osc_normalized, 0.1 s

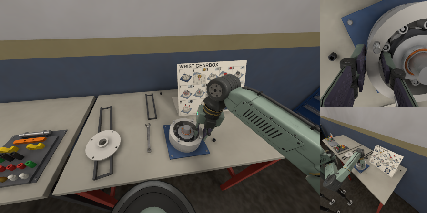R 493 -233 66, 1 2 -100, 35 93 2, 24. Base. Head -8 42. Camera 239 -12 487, 73 -10 -67, -14 -99 0

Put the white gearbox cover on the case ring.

[-0.002, 0.005, 0.086, 0.000, 0.000, 0.000, 0.60, 0.000, 0.000, 0.000, 0.000, 0.000]
